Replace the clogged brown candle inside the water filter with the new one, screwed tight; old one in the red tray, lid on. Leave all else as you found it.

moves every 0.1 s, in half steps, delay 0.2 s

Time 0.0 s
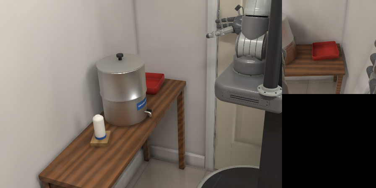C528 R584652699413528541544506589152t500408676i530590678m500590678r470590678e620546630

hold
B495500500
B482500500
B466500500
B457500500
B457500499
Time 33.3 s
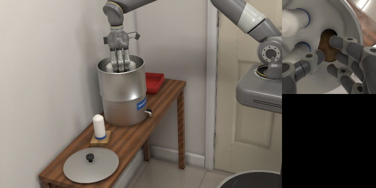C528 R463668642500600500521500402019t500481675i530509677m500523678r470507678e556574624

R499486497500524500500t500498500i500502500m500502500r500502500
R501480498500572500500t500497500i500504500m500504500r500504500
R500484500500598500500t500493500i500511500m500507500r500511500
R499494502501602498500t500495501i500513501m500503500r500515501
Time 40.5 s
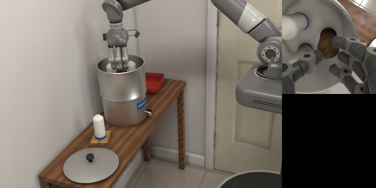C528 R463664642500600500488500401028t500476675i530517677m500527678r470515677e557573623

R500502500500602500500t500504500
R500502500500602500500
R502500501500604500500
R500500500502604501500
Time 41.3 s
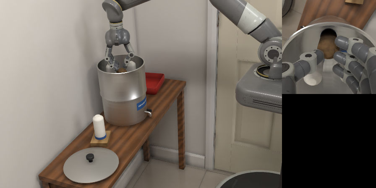C528 R463664642500600500401500513017t500478676i530519678m500519678r470519678e555571615

R500500500501602498500
R499500502501602498500
R500502500500602500500
R503500499502604501500
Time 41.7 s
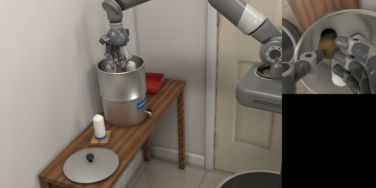C528 R463664642501600500440501580017t500478676i530519678m500519678r470519678e553571610

R502498501502604501500
R500500500500602500500
R500502500500602500500
R500500500500602500500
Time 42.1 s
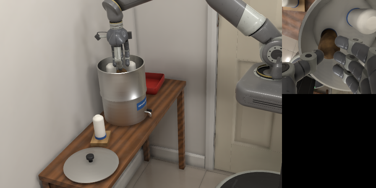C528 R463664642500600500516500599017t500478676i530519678m500519678r470519678e551571605

R500498500500602500500
R500500500501602498500
R500502500501604498500
R500502500500606500500
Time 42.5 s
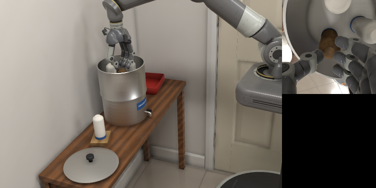C528 R463664642500600499582500558017t500478676i530519678m500519678r470519678e549572600

R500500500500608500500
R500504500501608498500
R500508500501596498500
R500504500502556501500
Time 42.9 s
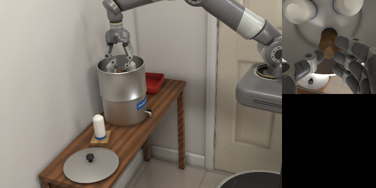C528 R463664642500600499598500479017t500478676i530519678m500519678r470519678e547575594

hold
hold
hold
R500512500
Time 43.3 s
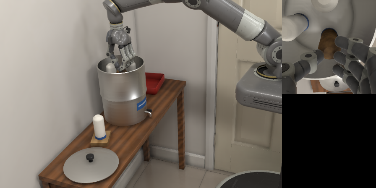C528 R463665641500600500584500446017t500478676i530519678m500519678r470519678e545576590

R502522501500500500500t500504500i500495500m500495500r500496500
R500524500t500505500m500498500r500495500
R499522502500492500500t500502500i500494500m500499500r500495500
R497524501500454500500t500500499i500494500r500495500
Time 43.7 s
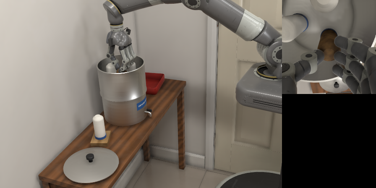C528 R463667641500600500585500447016t500480676i530517678m500519678r470517678e545577590

R499522502500414500500i500494500m500500501r500495500
R499520502500396500500t500499500i500494500m500500501r500495500
R497520501500392500500i500499499r500499499
R499518502500390500500t500504499i500499499m500497499r500499499
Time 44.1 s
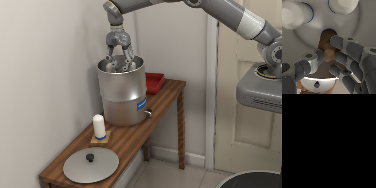C528 R463667641500600500599500488018t500480675i530510678m500522678r470511678e545576593

R499518502500390500500m500496499
R499518502498392499500
R499516502498392499500
R499516502498392499500
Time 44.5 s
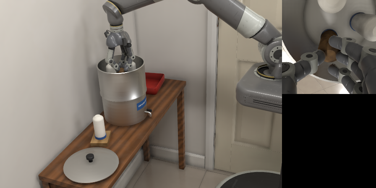C528 R463668641500600500576500565019t500481674i530508678m500523678r470510677e548574598

R499516502500390500500
R498516504497392501500
R498516504498396499500
R498516504498396499500
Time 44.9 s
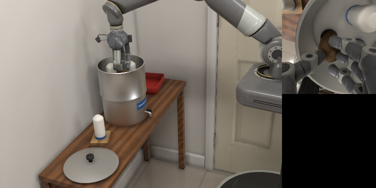C528 R463668641500600501503499600019t500481674i530508678m500523678r470510677e550572604

R498516499498396499500
R500516500498396499500
R500516500498396499500
R500514500498400499500t500502500m500496500
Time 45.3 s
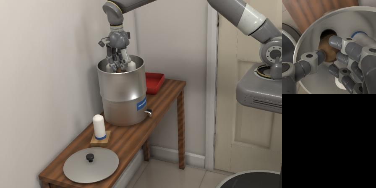C528 R463668642500600500432500573019t500481674i530508678m500524678r470510677e552572609

R498504499498436499500t500501500m500498500
R498492499498476499500t500499500i500501500m500501500r500501500
R500490500t500498500i500502500m500502500r500502500
Rt500496500i500504500m500504500r500504500
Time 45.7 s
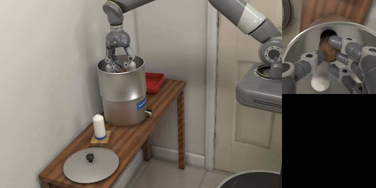C528 R463667642500600500403500524019t500481675i530508678m500523679r470510677e554572613

Rt500495500i500506500m500505500r500506500
Rt500495500i500514500r500512500
Rt500497501m500499500
Rt500498501m500496500
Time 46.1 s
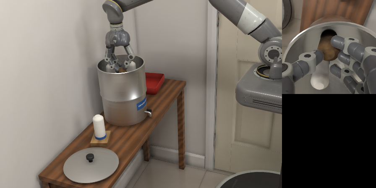C528 R463666642500600499403500523027t500477675i530513678m500528678r470514677e554572614

R499498502t500493501i500509501m500502500r500509501
R497496501t500485501i500516501m500512500r500516501
R499500502t500485500i500515500m500513499r500515500
R499514502t500489500
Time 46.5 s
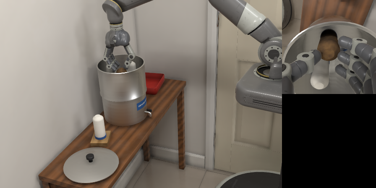C528 R463666642500600499403500523033t500472676i530526678m500528679r470526678e554572614

R500526500m500504500e498506510
R500532500r500502500
R502530501
R501528498
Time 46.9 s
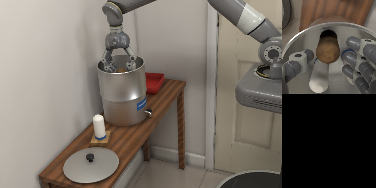C528 R463669642501600499403501523056t500459676i530539678m500539678r470539678e553573615

R500522500
R500510500
hold
hold
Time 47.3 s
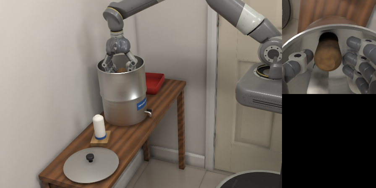C528 R463675642501600499403501523057t500459676i530539678m500540678r470539678e552574616

R500500500t500505500i500495500m500495500r500495500
hold
Rt500505500m500495500
Rt500501500i500495500m500495500r500496500
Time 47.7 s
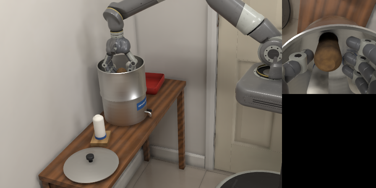C528 R463675642500600499403501523053t500461676i530537678m500537678r470537678e552574616

Rt500499500i500495500m500495500r500496500
Ri500495500m500494500r500496500
Ri500495500m500500499r500496500
Ri500496500r500496500
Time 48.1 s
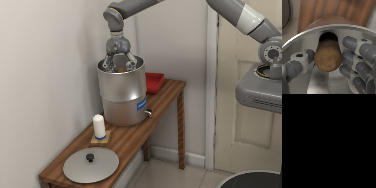C528 R463675642500600499403501523047t500462676i530531678m500532678r470532678e552574616

Ri500496500m500501500r500496500
Ri500496500r500496500
Ri500496500r500496500
Ri500496500r500496500
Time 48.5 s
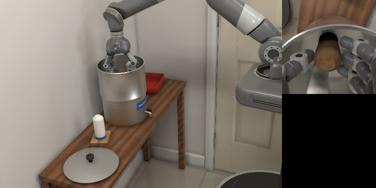C528 R463675642500600499403500523049t500461676i530526678m500533678r470527678e552574616

Ri500496500r500496500
Ri500496500r500496500
Ri500496501r500496501
Ri500496500r500496500
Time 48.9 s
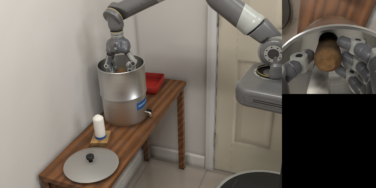C528 R463675642500600499403500523048t500461676i530522678m500533678r470523678e552574616

Ri500495500r500495500
Ri500494500r500495500
Ri500495500r500495500
Ri500495500r500495500
